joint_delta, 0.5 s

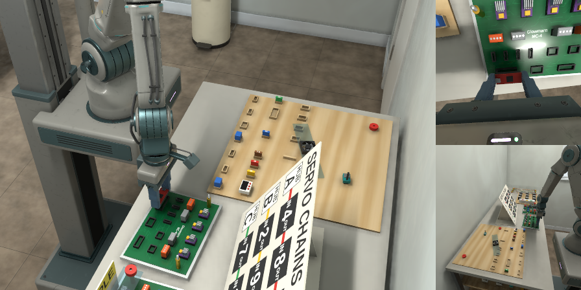R joints 29 22 -22 136 19 25 -63, 285 -259 900, 0 0 -100, -7 -100 0, 48. Torso joints 535. Base. Camera 652 -1046 1835, -21 71 -67, 96 28 0

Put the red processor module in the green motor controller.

R504510511506511484496490 B500500500
